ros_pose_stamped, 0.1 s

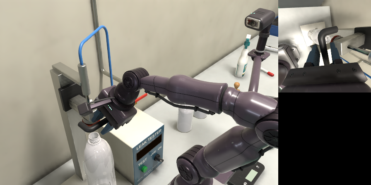R 227 122 404, 48 26 -84, 87 0 49, 32. Camera -217 420 864, 59 -58 -57, -71 -70 -2
pose: {position: {x: 0.2273, y: 0.1219, z: 0.4038}, orientation: {x: 0.656, y: 0.700, z: 0.267, w: 0.090}}
gripper: {position: 0.0319}

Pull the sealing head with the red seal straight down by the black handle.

pose: {position: {x: 0.2272, y: 0.1218, z: 0.4040}, orientation: {x: 0.656, y: 0.700, z: 0.267, w: 0.090}}
gripper: {position: 0.0000}
